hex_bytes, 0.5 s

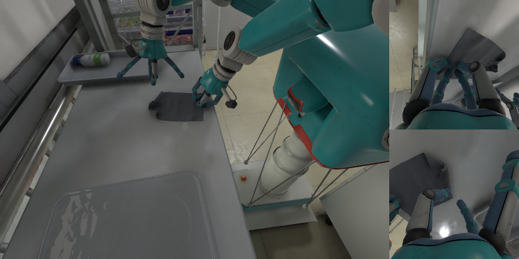R -140 334 490, -17 97 -15, -32 9 94, 20, tips 0 -17 123, 96 0 109, 0 17 123, -96 0 109. L 11 388 444, -44 89 13, -31 -2 -95, 9, tips 0 11 123, 16 0 125, 0 -11 123, -10 0 123. Camera 1328, -1 77 64, 100 2 0

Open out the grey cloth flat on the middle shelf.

5CD79B8E160E63A601FA980086C7F77F28008028007897EA80B80080279080D8557B973C863EEA8008008007C08007E7800800800800800800
